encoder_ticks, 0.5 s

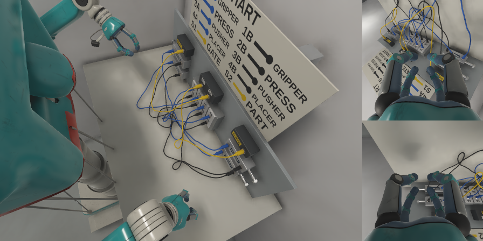R joints -19 19 -4 135 14 -88 -34, 303 -330 160, 44 0 -90, 63 71 31, 30, tips 0 -22 123, 22 0 123, 0 22 123, -22 0 123. L joints -13 24 6 133 63 -77 -31, 340 247 253, 48 -63 -61, -46 41 -79, 30, tips 0 22 123, 22 0 123, 0 -22 123, -22 0 123. Torso joints 682. Base. Camera 237 -331 764, 26 40 -88, 91 -40 9
1829,2263,2006,3587,2208,1048,1658,30,0,-22,123,22,0,123,0,22,123,-22,0,123,1897,2320,2122,3560,2759,1169,1692,30,0,22,123,22,0,123,0,-22,123,-22,0,123,682,0,0,2048

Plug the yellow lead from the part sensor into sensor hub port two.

1829,2263,2006,3587,2208,1048,1658,31,0,-22,123,22,0,123,0,22,123,-21,0,123,1789,2341,2084,3615,2467,1172,1674,31,0,22,123,22,0,123,0,-23,123,-22,0,123,682,0,0,2048
